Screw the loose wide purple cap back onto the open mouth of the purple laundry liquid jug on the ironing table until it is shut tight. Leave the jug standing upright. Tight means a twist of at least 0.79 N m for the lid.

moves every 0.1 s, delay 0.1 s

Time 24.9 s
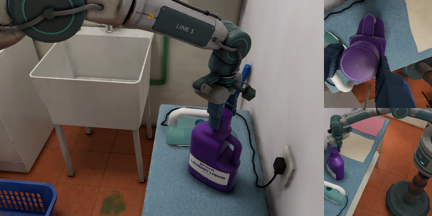C540 R536638393500600500423500436058e453539361

R489513507499538504500
R490513508499538504500
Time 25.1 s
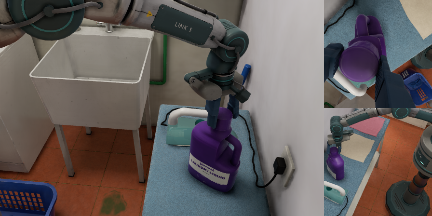C540 R535638395500600500406500467058e453538363

R492513508500537504500
R493513509501537504500
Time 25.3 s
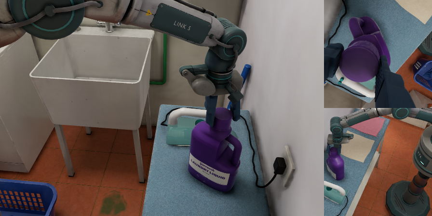C540 R535638396500600500401500487058e452538363

R494512510501537504500
R496512510502537504500
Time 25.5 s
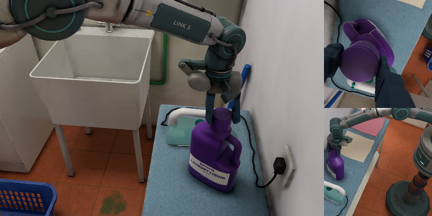C540 R535639398500600500401500515058e452539364

R497512510502537504500
R498512510503537503500
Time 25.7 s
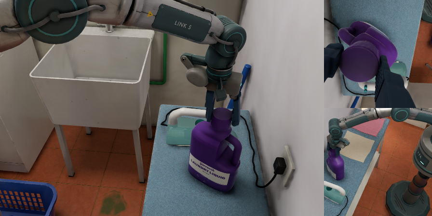C540 R535639400500600500409500541058e453541365

R500512510503537503500
R501512509504536503500
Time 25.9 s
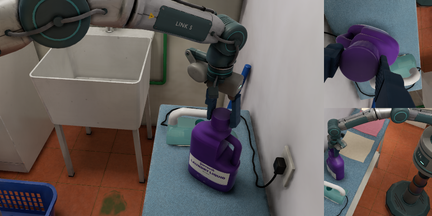C540 R537639402500600500428500569058e453545366

R502512508504536502500
R503512507504534502500
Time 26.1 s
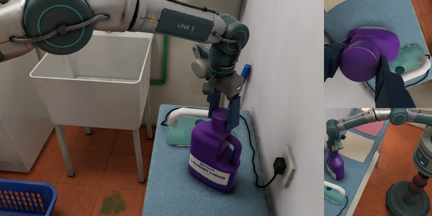C540 R538639403500600500449500586058e454549367

R502509505504527501500
R501505503503519500500
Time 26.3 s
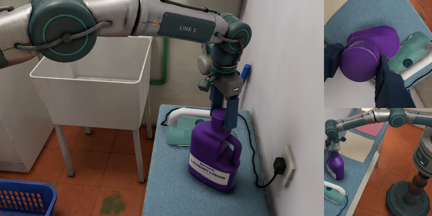C540 R540639404500600500468500595058e454552367

R499502501502510500500
R498499500501504500515
